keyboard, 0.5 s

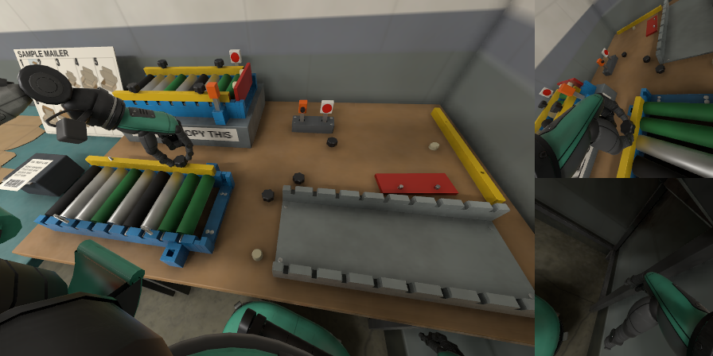R 326 645 -60, 0 100 0, 40 0 92, 96, tips 15 -12 123, 21 106 124, 4 106 125, -13 107 122, -28 104 102. L -229 304 318, 0 100 0, -86 0 -51, 12, tips 15 -29 124, 18 -68 125, 7 -44 70, -10 -41 63, -21 -40 57. Base. Head 24 42. Camera 1248, -5 77 63, 100 7 0

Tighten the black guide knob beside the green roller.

L> x12 thumb -8 -1 1 index 8 0 1
